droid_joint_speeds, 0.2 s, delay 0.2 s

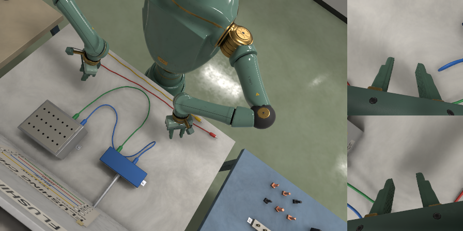R joints 98 45 -115 121 -152 97 -86, 448 -239 967, 32 -25 -91, -65 -76 -2, 38. L joints 101 51 -119 127 -153 98 -83, 419 275 968, 30 28 -91, 70 -72 1, 38. Torso joints 382. Base. Camera 721 237 1921, -37 -3 -93, -56 80 20

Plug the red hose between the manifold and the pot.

[-0.12, 0.34, -0.12, 0.35, -0.21, 0.29, 0.61, 0.65, -0.02, 0.83, -0.25, 0.35, -0.29, 0.15, 0.27, 0.65, 0.000, 0.000, 0.000, 0.00]
